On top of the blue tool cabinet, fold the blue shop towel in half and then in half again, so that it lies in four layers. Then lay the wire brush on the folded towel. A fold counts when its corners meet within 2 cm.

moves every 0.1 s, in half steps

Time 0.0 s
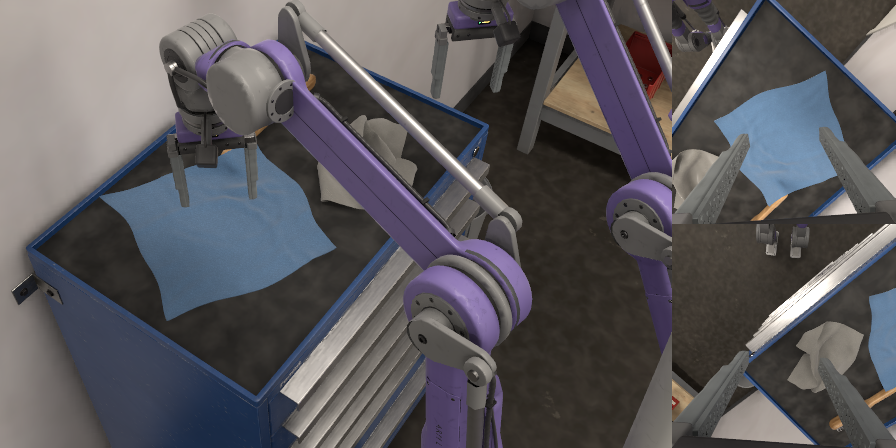C550 R552698483500600500401500483080e600680410 L464708438500600500401500483080e534661364

hold
R500492500e501490497 L500492500
R499476503e510462493 L499476503e501476502
R498458505e518426483 L500460504e503456501
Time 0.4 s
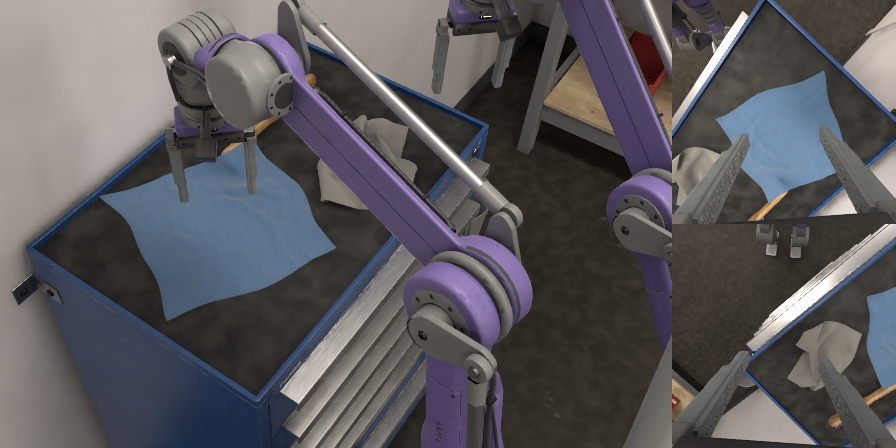C550 R552694483500600500401500483080e599679410 L464704438500600500401500483080e534660364

R499448507502500499500e525404475 L499450507503500501500e505444502
R498452505e527406474 L498454505e507446501
R500462500e527412474 L500464500500500500500e507450501
R502478495498500501500e527426474 L502478495497500499500e507460501
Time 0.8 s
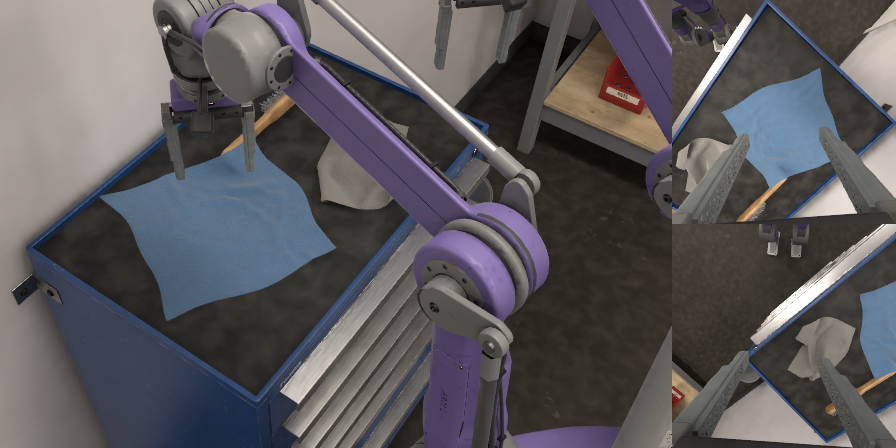C550 R552684483500600501401501483080e604660406 L464695439500600501401500483080e535648364

R502498495e518460483 L502496495
Re506492494 L502506495497500499500
L501502493
R501492493500500500500
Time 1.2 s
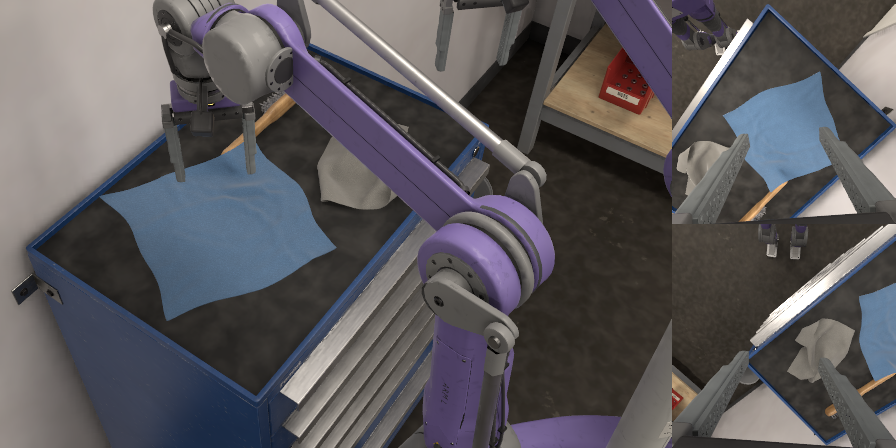C550 R552684482500600500401500483080e607654403 L464695438500600500401500483080e536646364

hold
R493506504500504500492 L497504506500504500492
R478522493500514500500 L492518498500514500500
R464538476501522502482 L485532485501524502482
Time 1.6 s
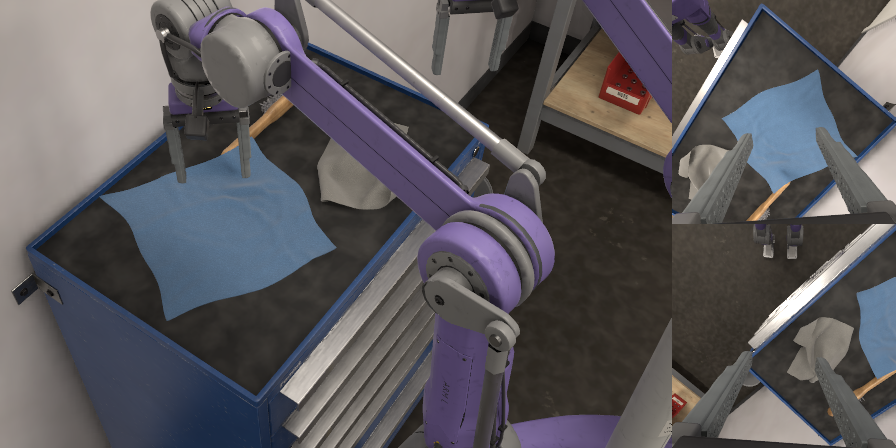C550 R550687482500600500401500488072e607654402 L463697438500600500401500488072e536646364

R454550468501530502500 L480542479501530502500
R446558467499536503489 L476546481501534502489
R446560470499538503500 L475548484500536500500
R446560470499536503489 L475548484500538500489
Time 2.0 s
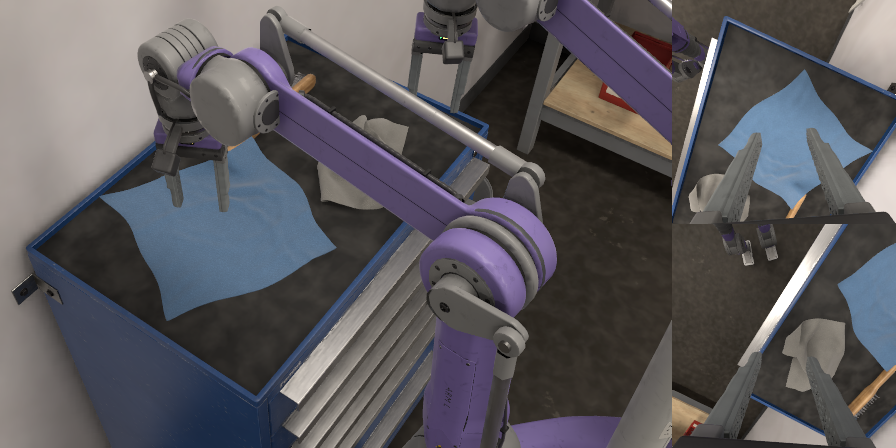C550 R538700475499600500401499516044e607652398 L458708434500600501401499516044e536646363

R444560467499536503500 L476550481501538502500
R445560466499536503490 L476550481501536502490
R446560467499536503500 L476548481499536503500
R445562468497536504500 L474548482499536503500
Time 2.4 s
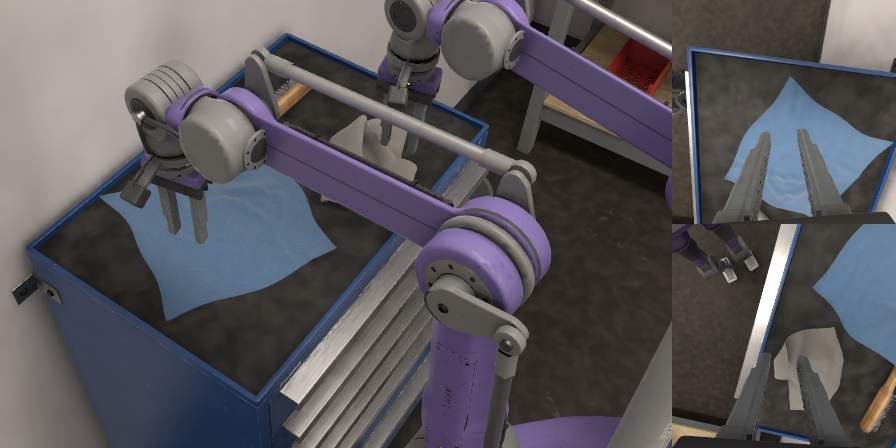C550 R526714467497600500409497542030e604652396 L453719429498600501409498542030e535646364

R445562468497536504500 L476550481501536502500
R445560468498538501500 L477550483501536502500
R446560467498538501500 L476548481499536503500
R445560468497536504503 L474548482499538503503
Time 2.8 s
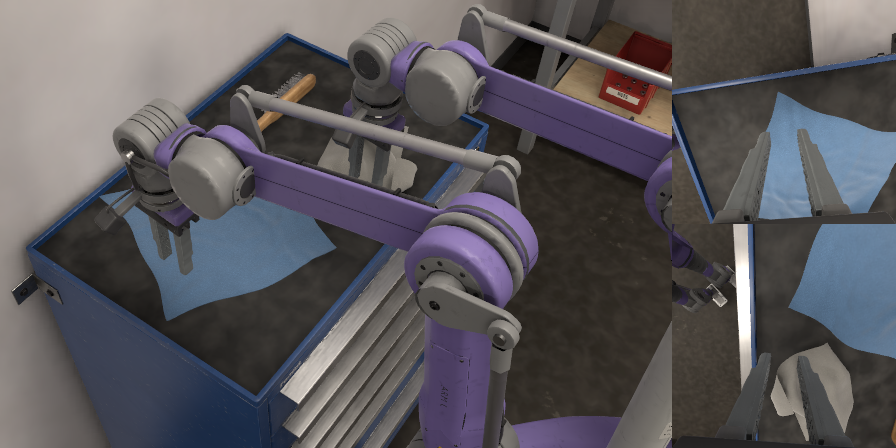C550 R514727461496600500424497565030e599654397 L447729425498600502424497565030e533646365

R445560468497536504500 L476548481499538503500
R447558469499534503500 L477546483498534501496
R455550472498530501500 L481540485498530501500
R466538479498522501503 L484530488501522502500
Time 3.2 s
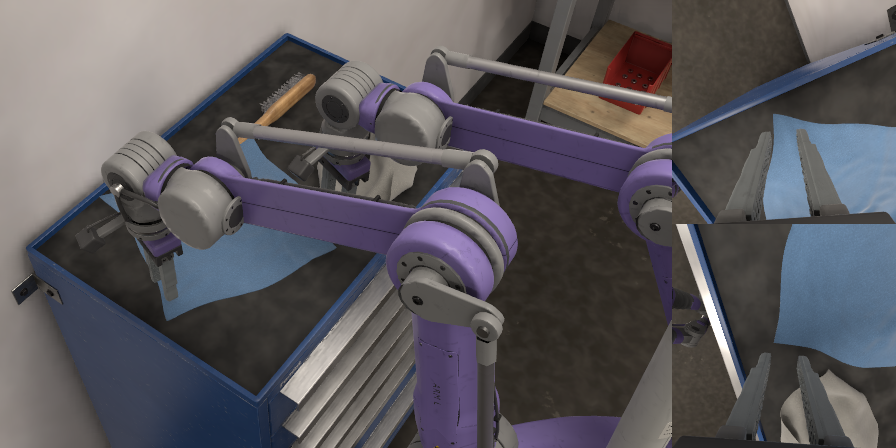C550 R504738455495600500440496580030e593657398 L443738422497600502441497581029e529647368

R484520491498512501503 L493516495501512502500
R496504497498504501497
hold
hold
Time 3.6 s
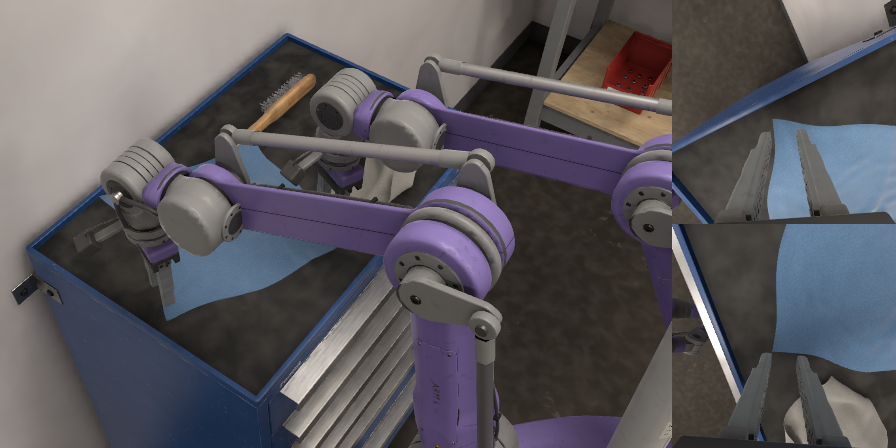C550 R502740454494600500445497583028e591658398 L442740422497600503445496584029e528647368

hold
hold
R499520498 L505520502
R499538498 L509538504
R499544498 L510546506
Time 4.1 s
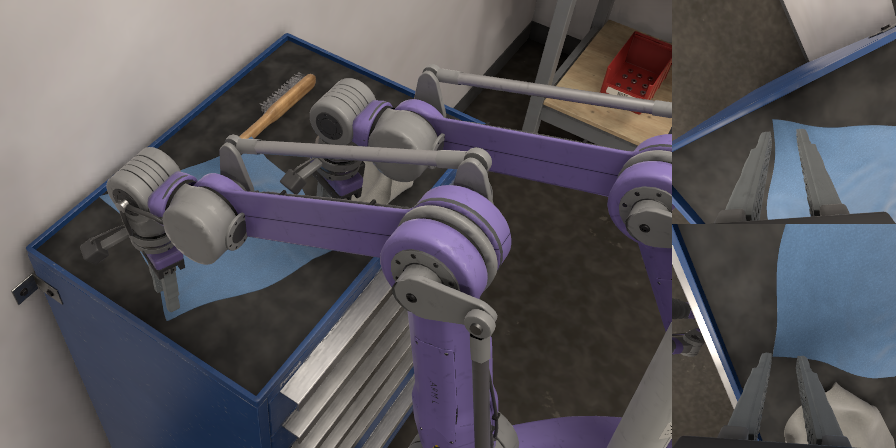C550 R502745454494600500445497583028e591659399 L444745422497600503445496583029e527647368

R499540498 L508540507501500497500
R499532498 L505530504
R499522498 L503522501
R500518500 L500518500
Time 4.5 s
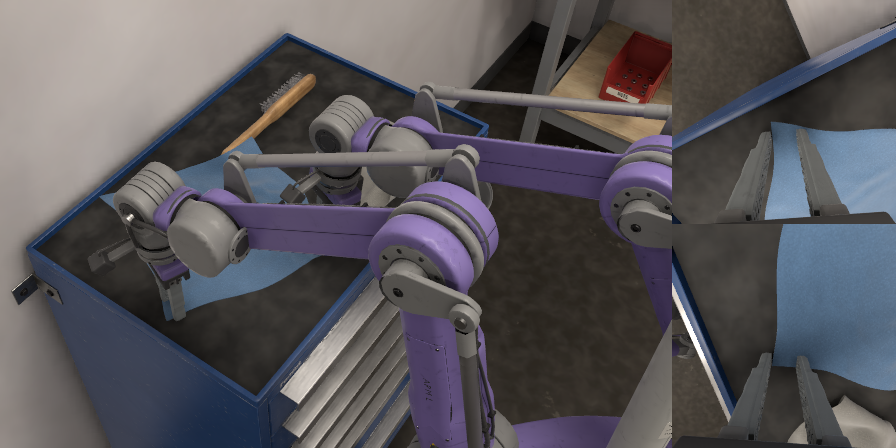C550 R502752453494600500445497583028e589660400 L445752423498600503445496583029e525648370

R500516500 L500516500
R500510500 L500510500
hold
L498508501
hold
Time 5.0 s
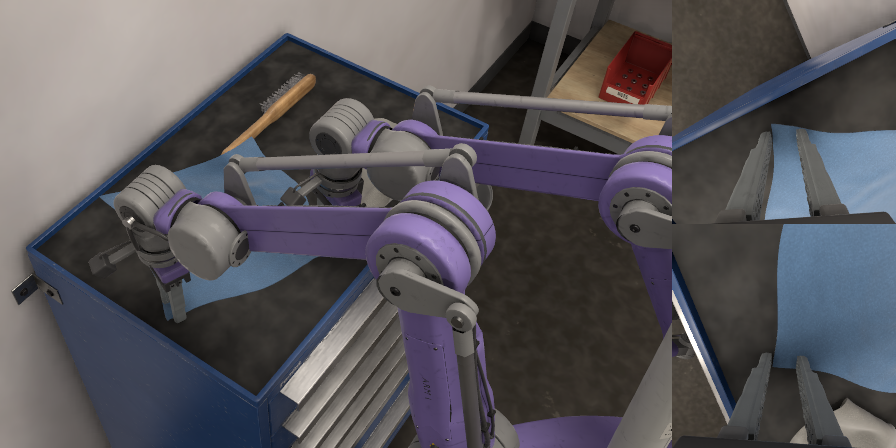C550 R502753453494600500445497583028e589660400 L445753423498600503445497583028e524648371

R498506501500500500490 L498508501500500500490
R496506505500500500490 L497506504501500502490
R495504507500500500490 L495506507501500502490
R493504508500500500492 L492504511500500500492
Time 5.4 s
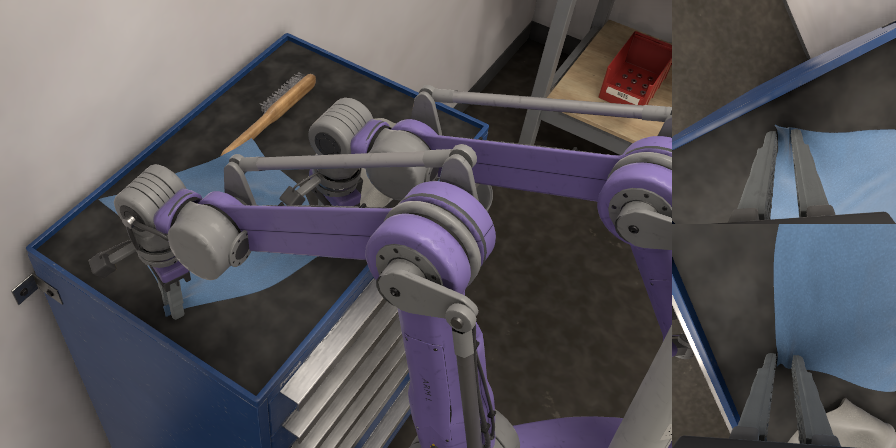C550 R502753454494600500445497583018e588661400 L445753423498600503445496583016e524648371

R492504511500500500491 L490504512500500500492
R494504510 L491504509
R496504509500500500493 L493504508501500502495
R495504507 L495504507
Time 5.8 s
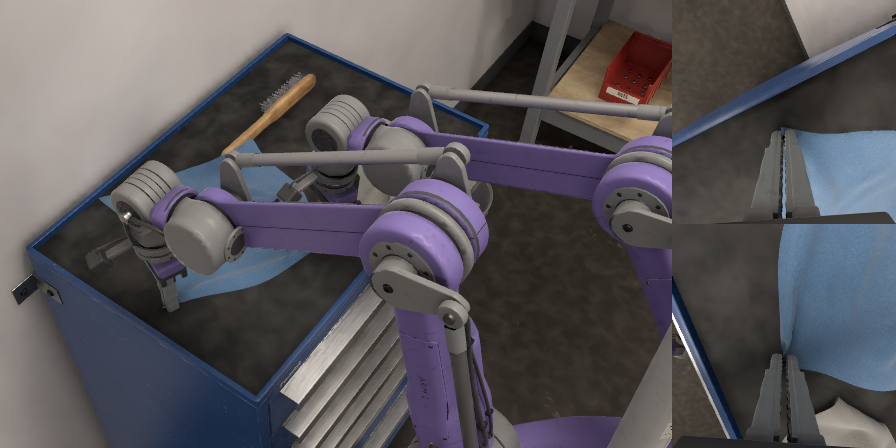C550 R501752455494600500445496583005e587661401 L443753425498600503445496583003e522649372

R495506507500500500495 L495504507
hold
R497504504
R501500502 L498500501
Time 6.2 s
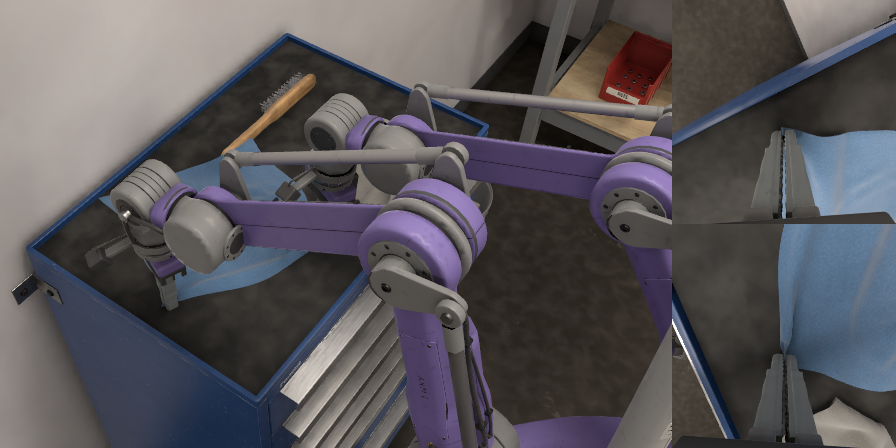C550 R500752456494600500445496583002e587662401 L443753426498600503445496583003e522649372

R504492498 L501492497497500499500
R510472488 L509472486
R516452475497500499500 L516450475496500497500
R524438464496500500500 L523436463494500497500
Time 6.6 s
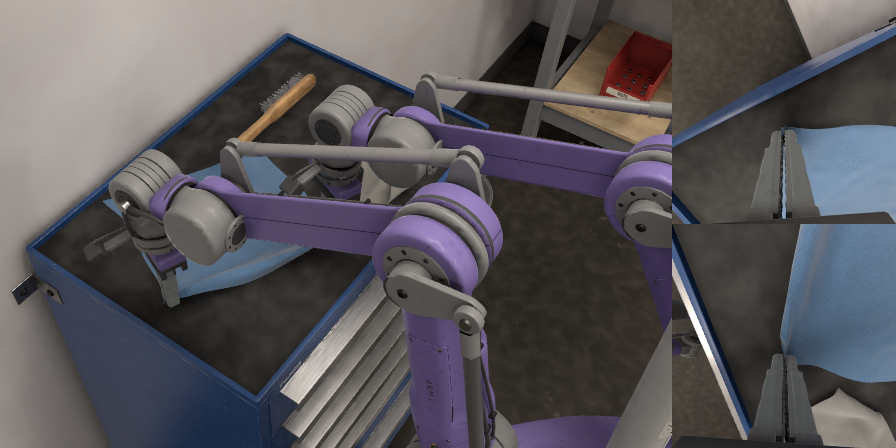C550 R502747453494600499445497583002e590659399 L444747423499600501445498584003e526648370

R528432458496500500500 L527430456493500495500
R530428454496500500500 L529428453493500495500
R531428452496500500500 L531428452491500496500
R529436457496500500500 L529436457491500496500
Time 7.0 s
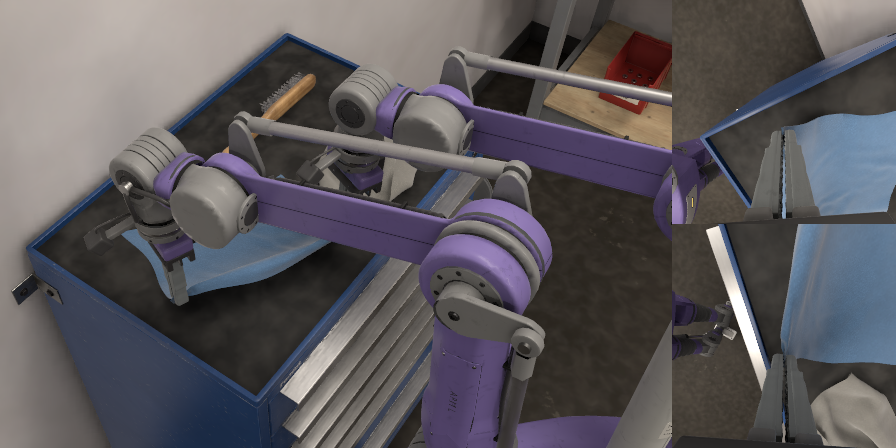C550 R508732444493600496445500583002e599653392 L450731413502600496445504583003e536646363

R523450467496500500500 L522450465493500495500
R511472483 L510472481
L502492495
R500500500
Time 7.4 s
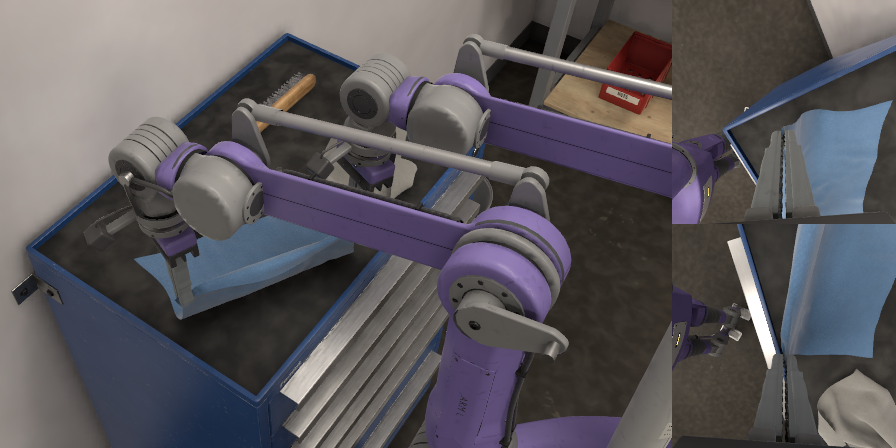C550 R511725439493600494445501583002e604651389 L453724409504600493445508583003e539645361

hold
hold
hold
hold
hold
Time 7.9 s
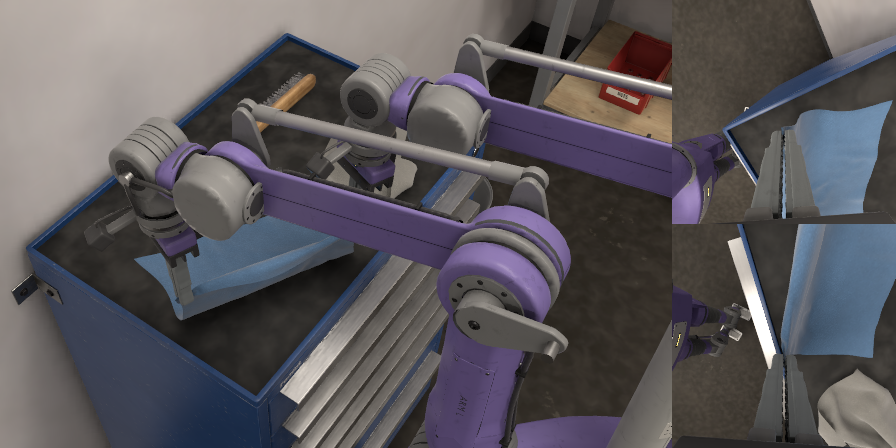C550 R511725439493600494445501583002e604651389 L453724409504600493445508583003e539645361

R490500524496500502500 L487500527495500498500
R477502546493500504500 L475502554491500496500
R465514566490500503500 L464514573487500493500
R462528573490500503500 L458526579486500491500
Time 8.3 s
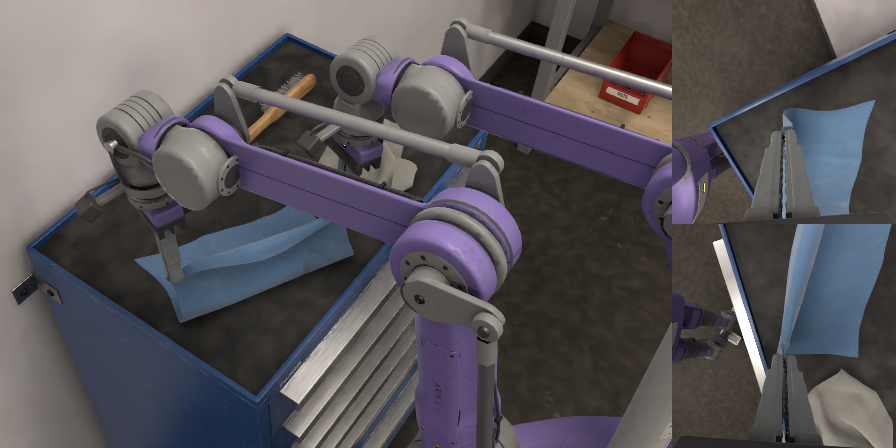C550 R506726449491599489444505583002e598654395 L448726420507599486445516582003e529647368

R461540568490500503500 L458538574486500491500
R462548561493500504500 L462548565489500492500
R463556558493500504500 L463554558491500491500
R464558555493500504500 L464556555491500491500
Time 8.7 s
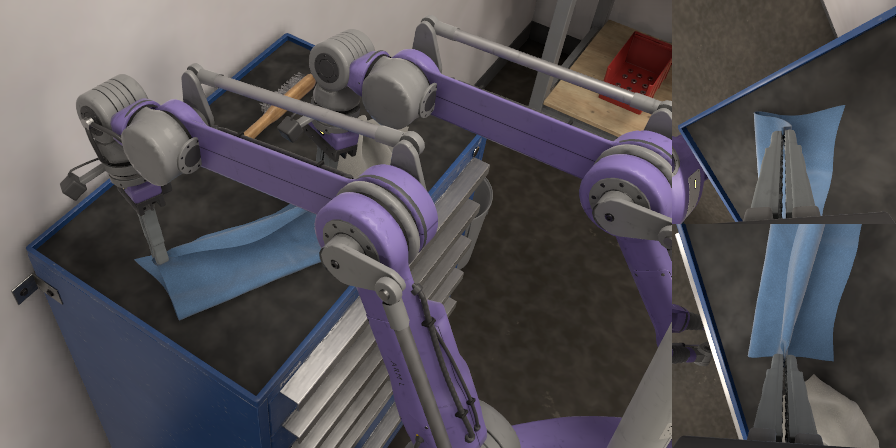C550 R498737463489598483444508583002e586665407 L440737434514596477447527580003e512655382

R467550549493500504500 L467550549492500493500
R475540538 L475538538493500495500
R488522520498500501500 L487520518
L497506504
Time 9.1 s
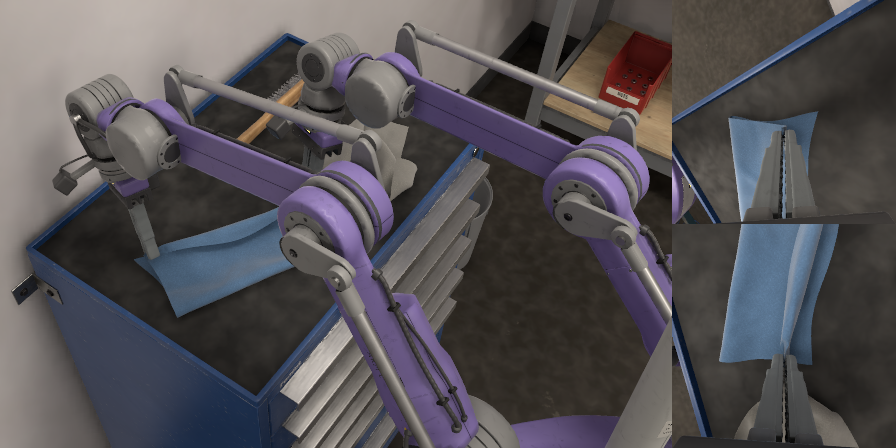C550 R494744470488597480444510582002e580675414 L436744441517595473448532579003e502663392

R502498499
hold
hold
hold
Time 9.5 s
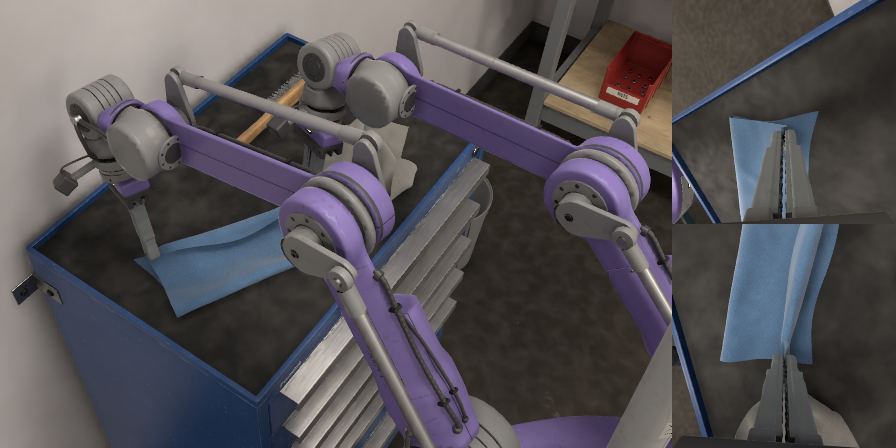C550 R494744470488597480444510582002e580675414 L436743441517595473448531579003e503663391

R495512507 L495510507497500499500
R489522513 L489522513
R485528519497500499500 L485528519499500498500
R487526518498500501515 L485526519499500498515
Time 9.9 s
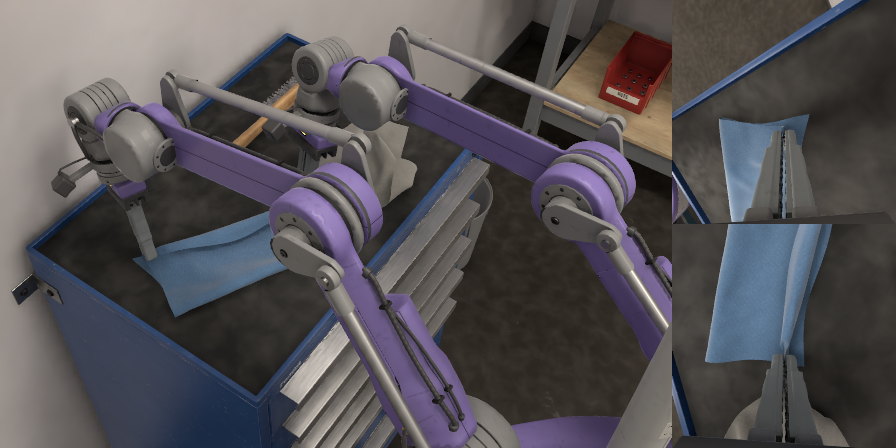C550 R492748472488597479444511582002e578679417 L434747444517595472448533579003e500666394

R492518511498500501507 L490518512499500498507
R497508506500500500516 L496508505500500500520
L498502501500500500500
hold
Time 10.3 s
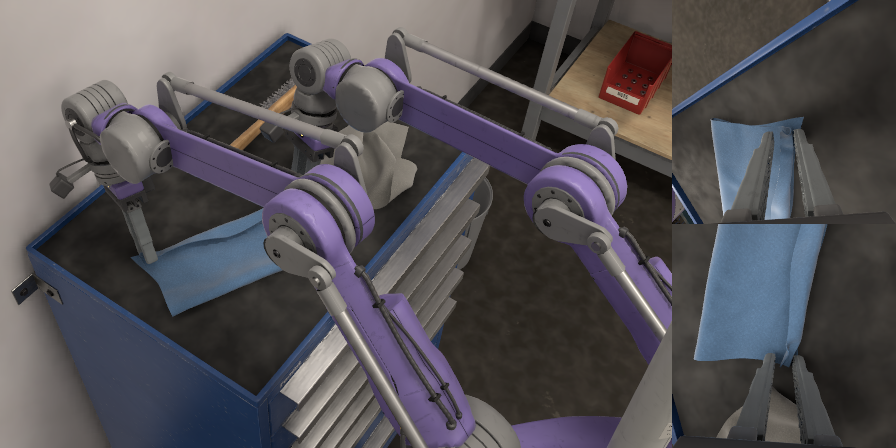C550 R491750474487597479444511582023e576682418 L432750445518594472448533579023e498669396

hold
hold
hold
hold
